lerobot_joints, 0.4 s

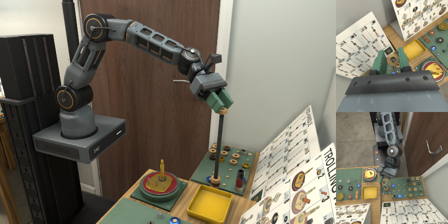R joints -2 25 88 -62 32 -101, 677 -70 333, 70 -45 -56, -54 -84 0, 30. Torso joints 430. Base. Camera 761 -742 567, -33 87 -37, 93 36 1
{"j1.pos": -1.6, "j2.pos": 24.5, "j3.pos": 88.4, "j4.pos": -61.9, "j5.pos": 32.1, "j6.pos": -100.9, "grip.pos": 32, "t1.pos": 430.0, "forward.pos": 0.0, "left.pos": 0.0, "turn_left.pos": 0.0}

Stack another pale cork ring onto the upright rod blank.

{"j1.pos": -1.6, "j2.pos": 26.2, "j3.pos": 90.5, "j4.pos": -67.7, "j5.pos": 30.9, "j6.pos": -94.0, "grip.pos": 1, "t1.pos": 430.0, "forward.pos": 0.0, "left.pos": 0.0, "turn_left.pos": 0.0}
